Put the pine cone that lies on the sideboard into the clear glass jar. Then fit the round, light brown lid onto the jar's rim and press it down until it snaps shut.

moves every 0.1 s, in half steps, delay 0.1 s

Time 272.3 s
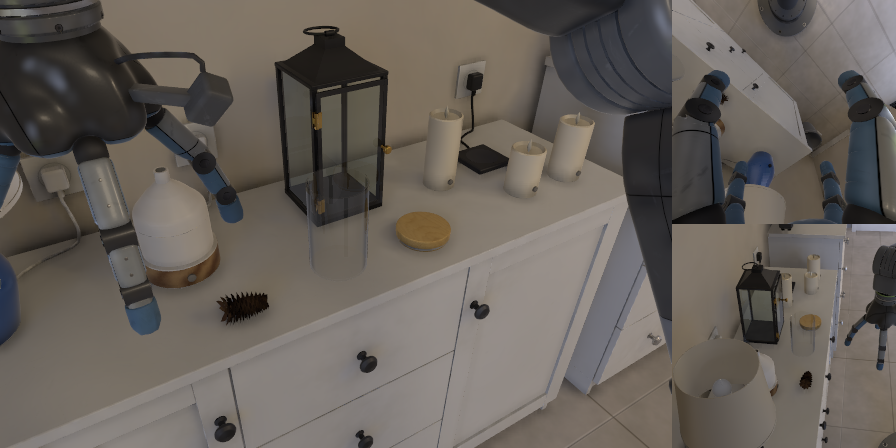C535 R461552327500600500413500451150t500414647i586500647m500586647r414500647e549515329

hold
R500506506t500506500i494500500m500494500r506500500
R500516516t500512500i489500500m500489500r511500500
R503530534i489500500m500489500r511500500
R504546553t500509499i490500499m500490499r510500499
R504562571500502500500t500506500i489500500m500489500r511500500
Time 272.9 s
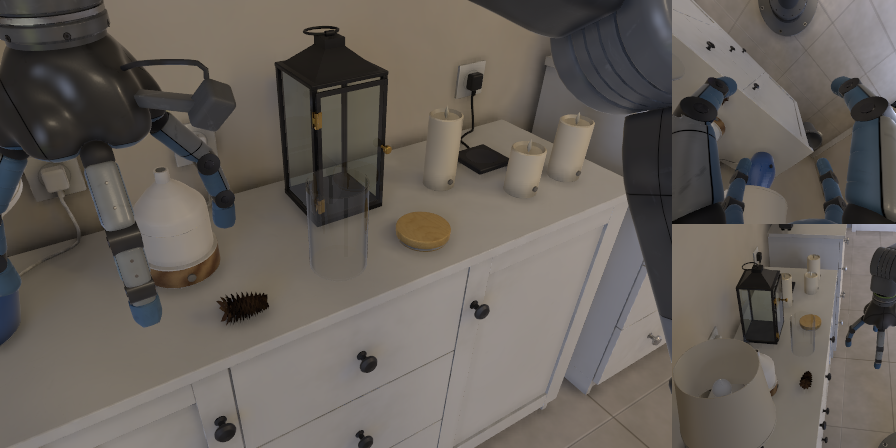C535 R461554330500600500413500451135t500424647i576500647m500576647r424500647e550515330

R504576586t500506500i489500500m500489500r511500500
R507584595500502500500t500505500i488500500m500488500r512500500
R508588599500502500500t500506500i489500500m500489500r511500500
R508588599t500507500i496500500m500496500r504500500
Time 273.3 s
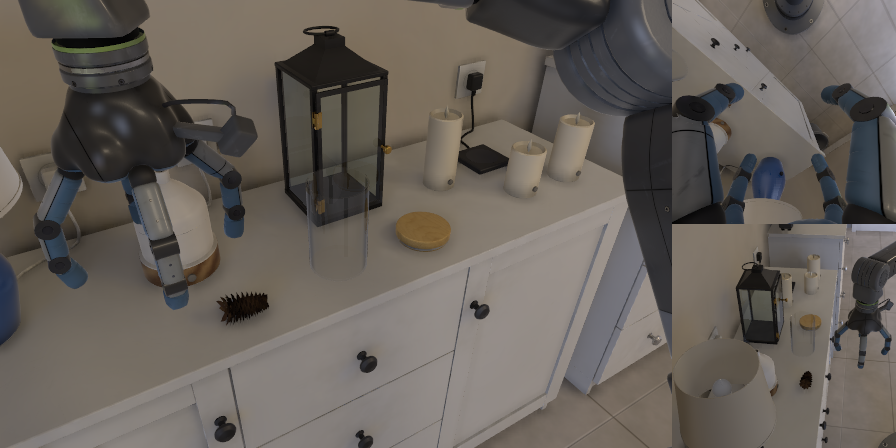C535 R462565343500600500412500452115t500432647i563500647m500563647r437500647e552517336

R506590600500502500500t500508500i495500500m500495500r504500500
R506588600500504500500t500509500e503540551
R506590602t500501500i492500499m500492499r508500499
R506588600t500510500i478500497m500478497r523500497
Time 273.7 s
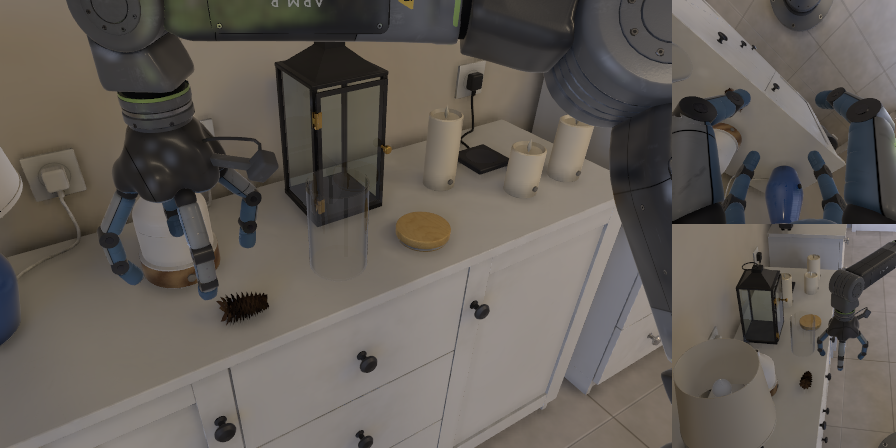C535 R463580359500600499412500453100t500441647i557500647m500557647r443500647e553523343

R506590602502502501500t500501500i501500500m500501500r501500500
R506590600t500502500r495500501
R508590599500502500500r488500501
R506586592500502500500
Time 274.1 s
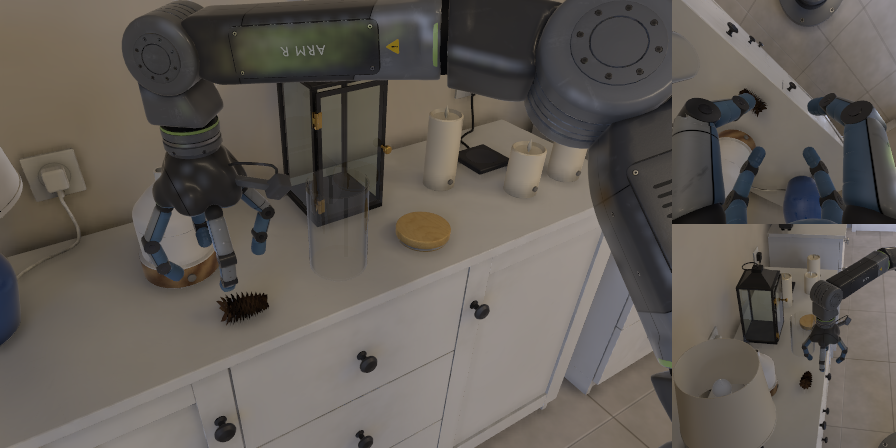C535 R464595376500600500411500454089t500445647i550500646m500550646r451500646e552530351

R505580581i502500500
R505568565
R503556549
R502542532
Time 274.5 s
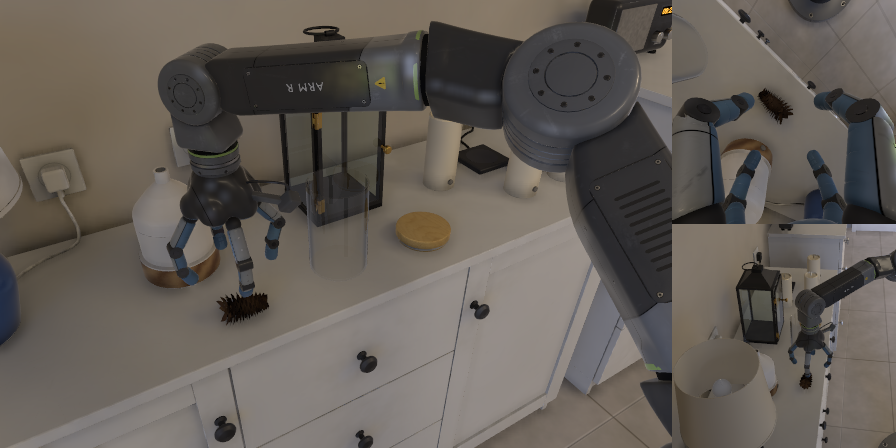C535 R465608390500600499411500455095t500445647i555500647m500556647r445500647e550539357

R501530518
R500520508502502499500
R501510504
hold
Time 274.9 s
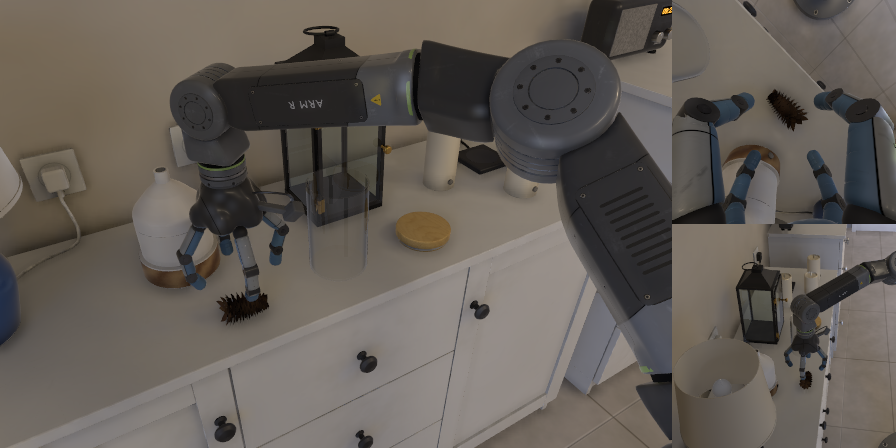C535 R465615395500600500411500455095t500445647i556500647m500556647r444500647e549542359

R500502500
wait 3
R499508498
R500520494
R500536492
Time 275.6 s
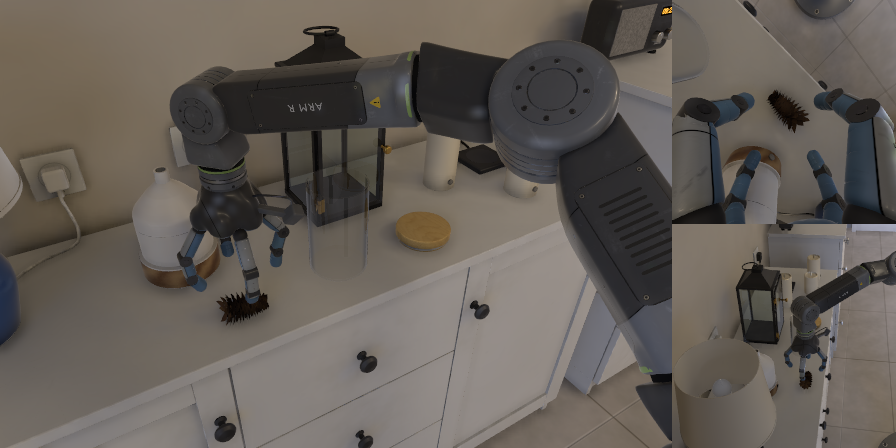C535 R465615395500600500410500456095t500445647i556500647m500556647r444500647e549542359

R500548492
R500556492
R500556494e502522514
R499548496
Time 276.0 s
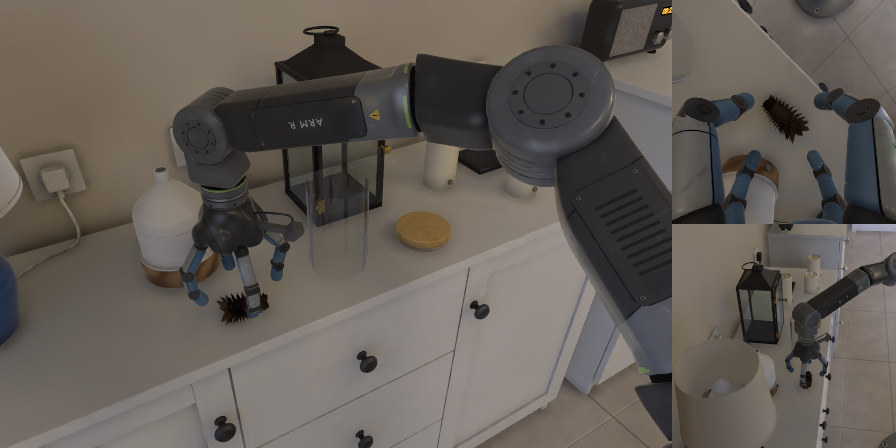C535 R465622393500600500410500456095t500445647i556500647m500556647r444500647e549544360

R500536500t500503500i497500500m500497500r503500500
R500524500t500502500
R500514500t500506499i491500499m500491499r509500499
R500508500t500503500i497500500m500497500r503500500
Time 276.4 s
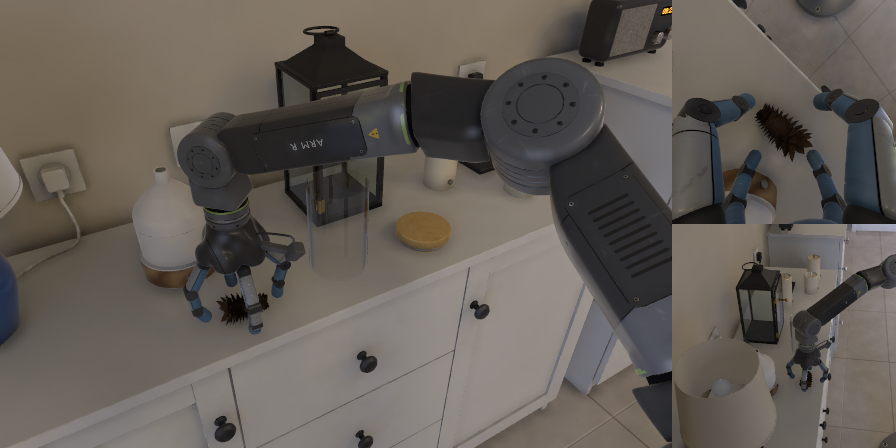C535 R465629393500600500410500456092t500446647i554500647m500554647r446500646e549547362

Rt500505500i494500500m500494500r506500500
Rt500500501i501500500m500501500r499500500
Rt500499500m500501500r499500500
hold
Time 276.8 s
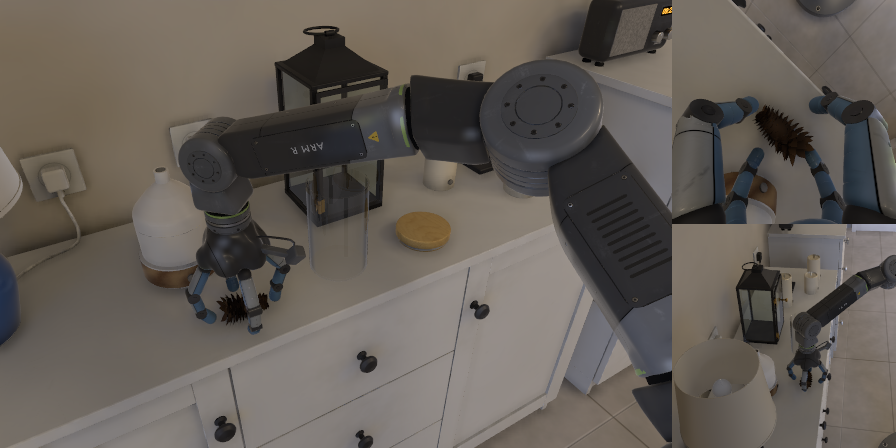C535 R465630393500600500410500456084t500450647i549500646m500550646r451500646e549547362

hold
Rt500505500i495500500m500495500r505500500
hold
Rt500505500
Rt500505500i495500500m500495500r505500500
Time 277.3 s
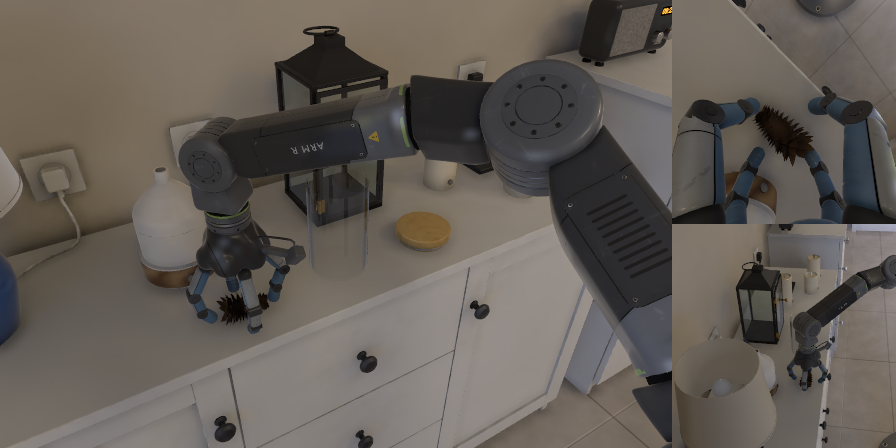C535 R465630393500600500410500456077t500453647i547500646m500547646r453500646e549547362

Rt500505500i495500500m500495500r505500500
Rt500505500
Rt500501500i495500500m500499500r505500500
Ri495500500m500501500r504500500
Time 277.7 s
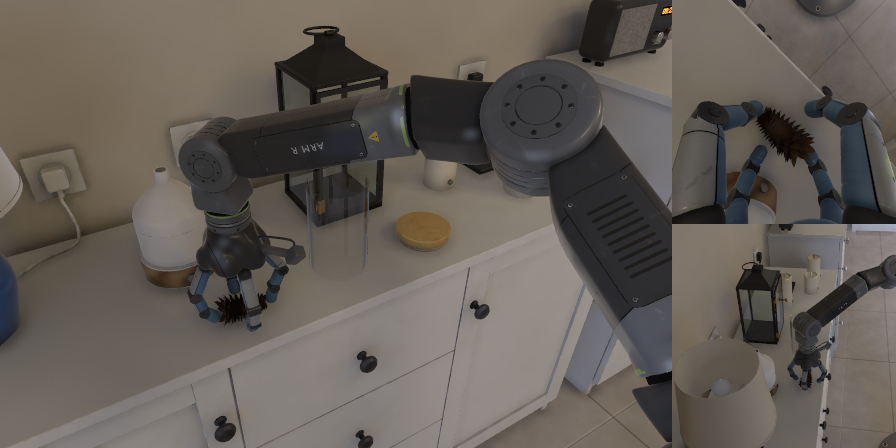C535 R465630393500600500410500456070t500457647i542500646m500544647r458500646e549547362

Rr504500500
Ri495500500r504500500
Ri496500500r504500500
Ri496500500r504500500
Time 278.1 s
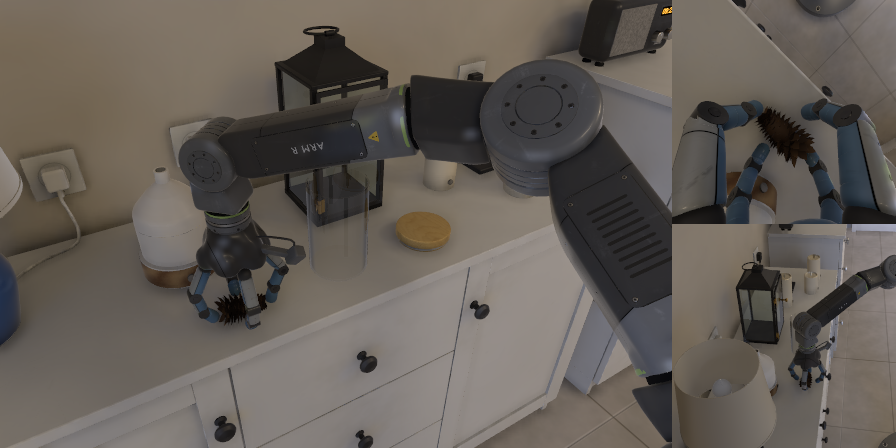C535 R465630393500600500410500456072t500457647i537500646m500545647r463500646e549547362

Ri496500500r504500500
Ri496500500r504500500
Ri496500500r504500500
Ri496500500r504500500
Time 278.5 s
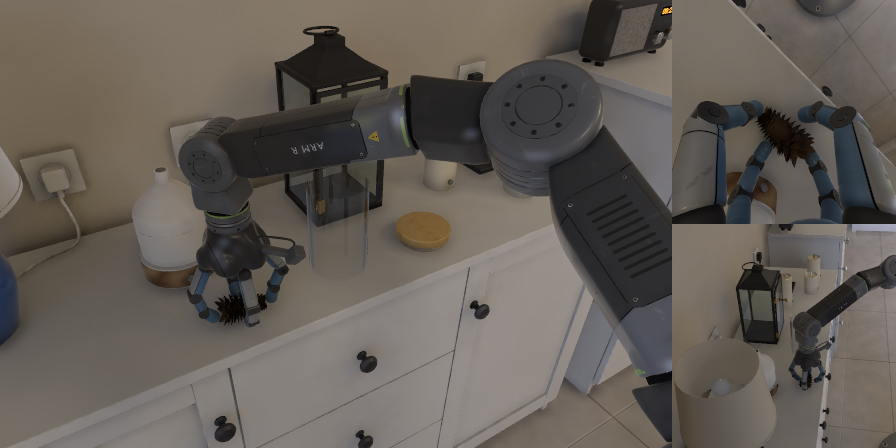C535 R465630393500600500410500456072t500457647i532500646m500545647r467500646e549547362

Ri496500500r504500500
Ri496500500r504500500
Ri496500500r504500500
Ri496500500r504500500
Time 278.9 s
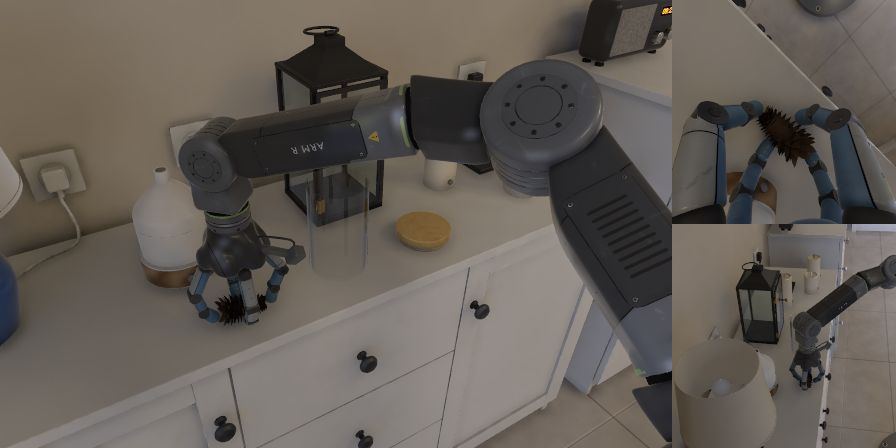C535 R465630393500600500410500456072t500457647i528500646m500545647r471500646e549547362

Ri496500500r505500500
Ri495500500r499500500
Rt500504499i496500498m500495499r504500498
Rt500508498i490500496m500489498r510500496
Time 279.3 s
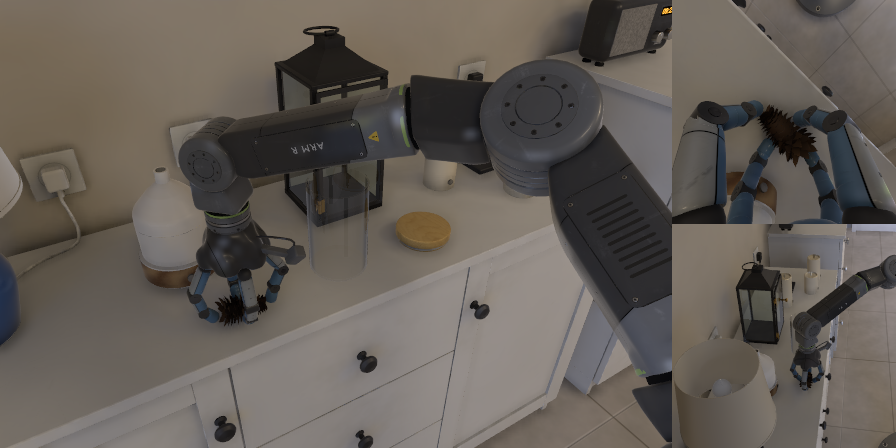C535 R465630393500600500410500456072t500457647i525500647m500545647r472500647e549547362

Rt500512497i485500493m500483496r516500493
Rm500483496r516500494
Rt500511497
hold
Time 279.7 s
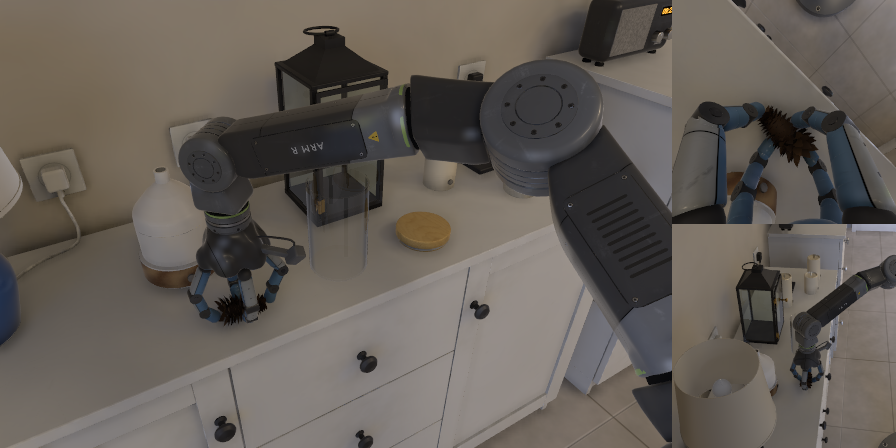C535 R465630393500600500410500456068t500459646i523500646m500543646r475500646e549547362

Ri487501494r514500494
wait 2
R500486500
R500468500
R500442500
R501422502
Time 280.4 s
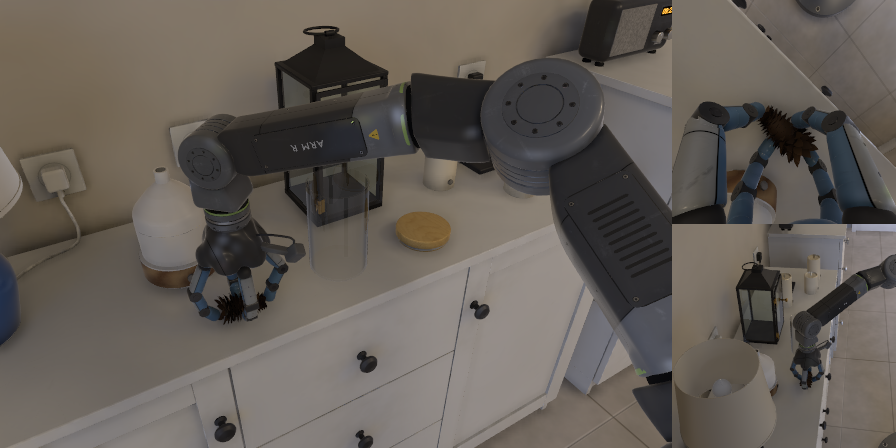C535 R465628393500600500410500456068t500460646i523500646m500543646r475500646e549546362

R506400507
R514384513
R525378522
R535382532
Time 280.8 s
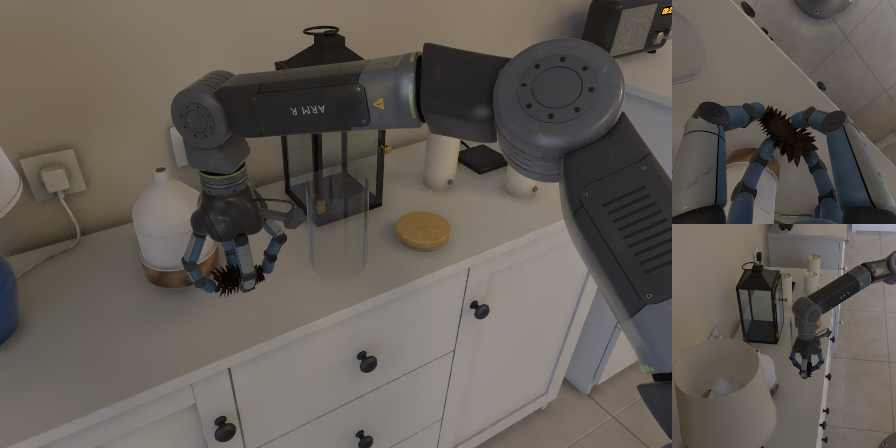C535 R466613394500600500410500456068t500460646i523500646m500543646r475500646e550541359

R549392545
R562402556i488502495m499483496r513500495
R574416567
R580430574
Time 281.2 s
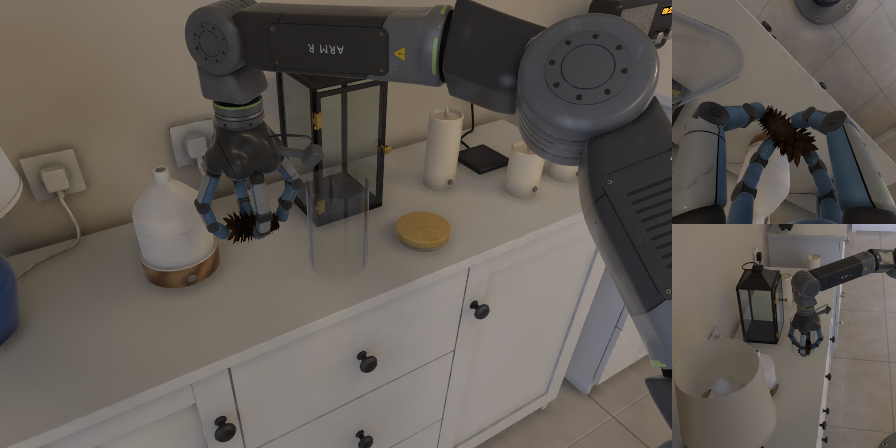C535 R473595400500600500410500456068t500460646i523500646m500543646r475500646e553536356

R586444581
R588456582
R585464577
R576472569500500500500
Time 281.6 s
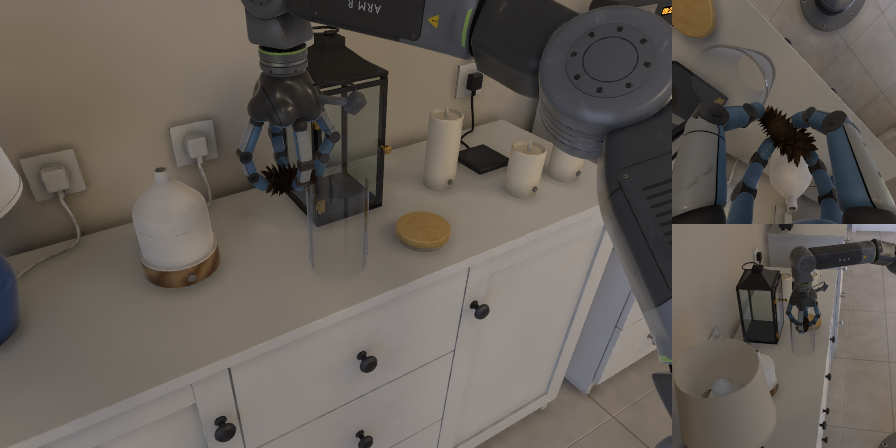C535 R487584413500600500410500455068t500460646i523500646m500543646r475500646e558535357

R560478554
R547484543
R532488529
R522492519
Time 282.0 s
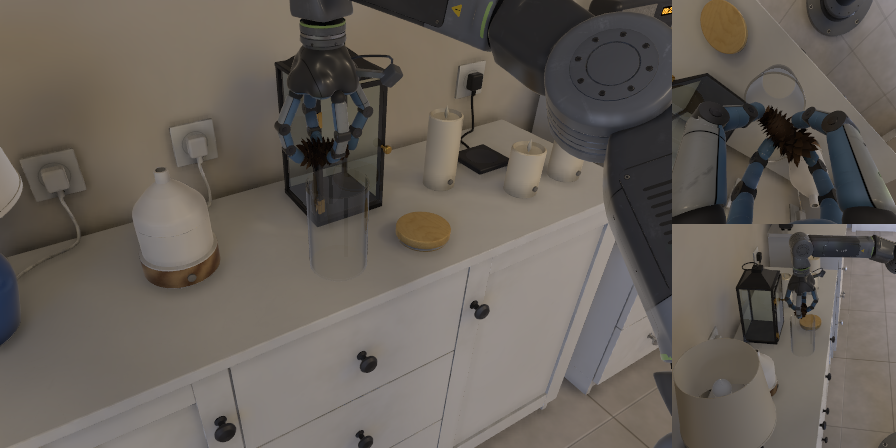C535 R498580423500600500410500455068t500460646i523500646m500543646r475500646e560537359

R511494510
R506498507
hold
hold
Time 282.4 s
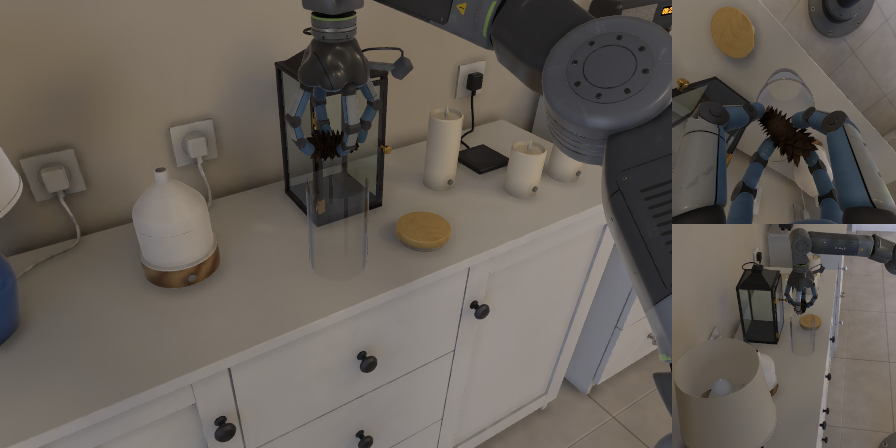C535 R500579426500600500411500455068t500460646i523500646m500543646r475500646e560538359

hold
R499512498
R501526496
R502544493e529504507
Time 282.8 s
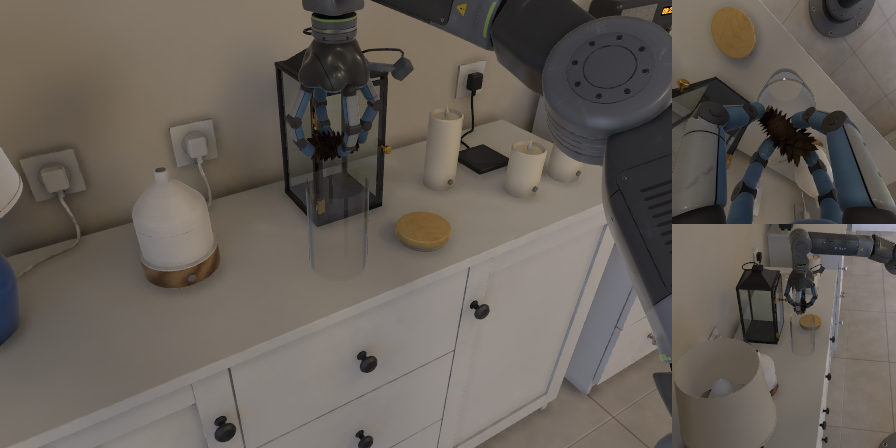C535 R501579426500600500410500455068t500460646i523500646m500543646r475500646e560538359

R502556491
R501556496
R499546496
R499532498
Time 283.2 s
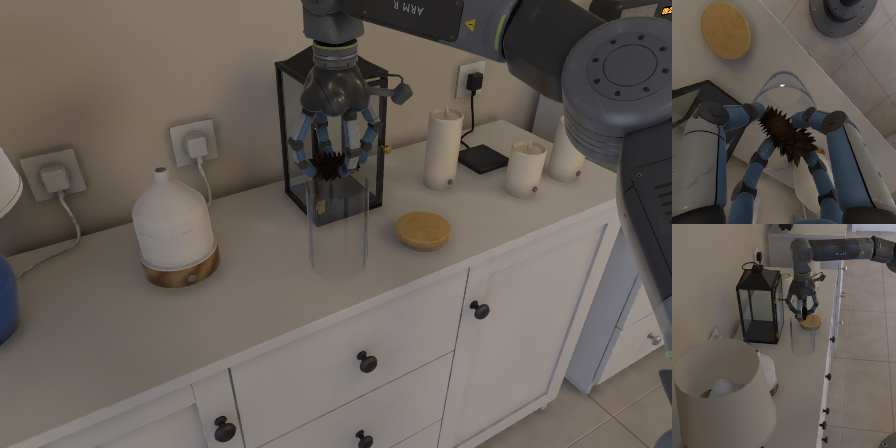C535 R501588425500600500410500455068t500460646i523500646m500543646r475500646e564538360

R500520500t500508498i491502497m500487497r510500497
Rt500503499i497501499m500495499r503500499
R500504500t500499500i501500500m500501500r499500500
R500502500t500499500i501500500m500501500r499500500
